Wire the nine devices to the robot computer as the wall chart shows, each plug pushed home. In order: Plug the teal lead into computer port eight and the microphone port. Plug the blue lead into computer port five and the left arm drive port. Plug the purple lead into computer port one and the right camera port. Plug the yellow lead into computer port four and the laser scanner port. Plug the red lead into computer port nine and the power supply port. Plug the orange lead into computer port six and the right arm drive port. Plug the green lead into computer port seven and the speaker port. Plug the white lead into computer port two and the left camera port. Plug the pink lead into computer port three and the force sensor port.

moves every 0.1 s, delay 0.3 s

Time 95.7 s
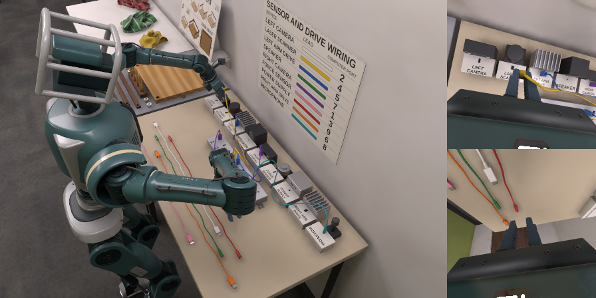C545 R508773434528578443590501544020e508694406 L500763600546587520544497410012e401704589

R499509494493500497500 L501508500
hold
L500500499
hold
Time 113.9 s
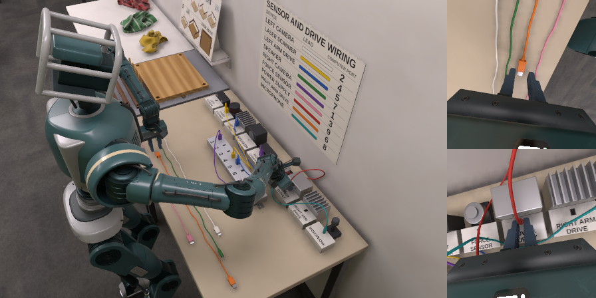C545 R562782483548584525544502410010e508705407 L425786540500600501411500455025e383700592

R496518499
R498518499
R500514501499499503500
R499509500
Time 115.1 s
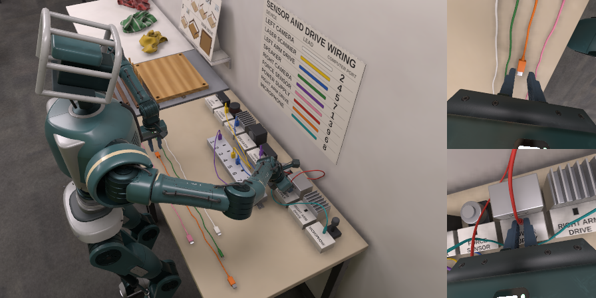C545 R562784483549583526545502410010e507707407 L425786540500600501411500455025e383700592

R500500500500500500510
R500500500500500500509
hold
hold
R499498500
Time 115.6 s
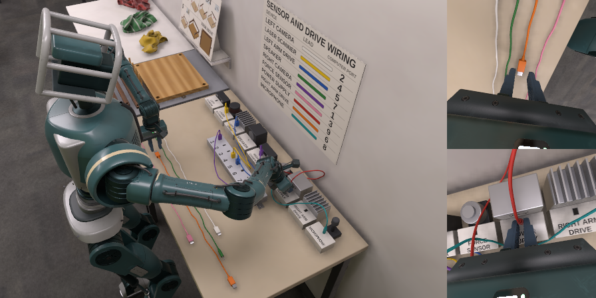C545 R562784483549583526545502410017e507707407 L425786540500600501411500455025e383700592

R497489498500500501500
R494476495498499502500
R489460490494496503500
R483450486489492504500
R478449476481486506500e500462486 Le500500500
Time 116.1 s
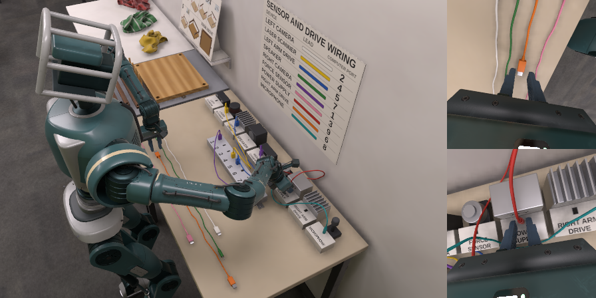C545 R561781483548584526545502411019e507704404 L425786540500600501411500455025e383700592

R472457466475481509500e498463488
R464472454471479511500e496472485
R457488446470478511500e494482480
R454496440470478511500e493486479
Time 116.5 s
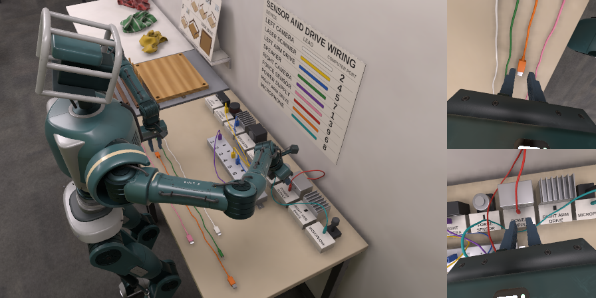C545 R554762475540590515557488419019e507690398 L425786540500600501411500455025e383700592

R453499439470479511506e493487481
R454505439470479511500
R456512441470479510500
R458519442469478510500
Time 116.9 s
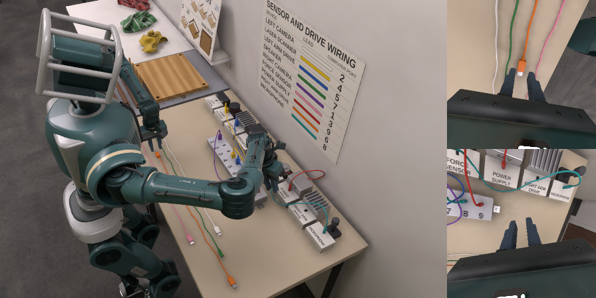C545 R534756450526595482583469454022e504684389 L425786540500600501411500455025e383700592

R459524444469478511500e501508501
R460526446470479511500e503511505
R462528448470479510500e506516513
R466533453470479510500e510525522
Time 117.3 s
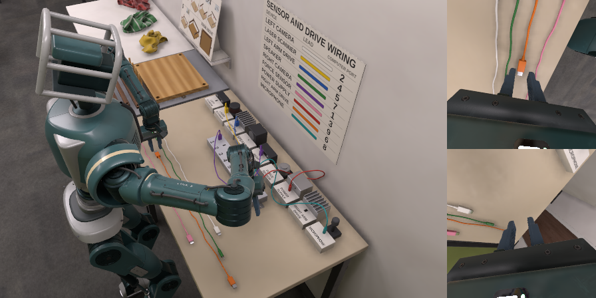C545 R519762429524586454595469491025e503685386 L425786540500600501411500455025e383700592

R472538460472480510500e509534532
R482536473478484508500e507533532
R489529484484488505500
R495516493492494503500
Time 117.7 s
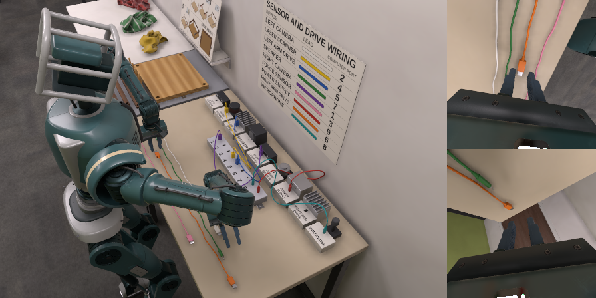C545 R504775409531564430595487530025e506695394 L425786540500600501411500455025e383700592

R498506498497498501500
hold
hold
R504503493501500500500 L499506503500499500500
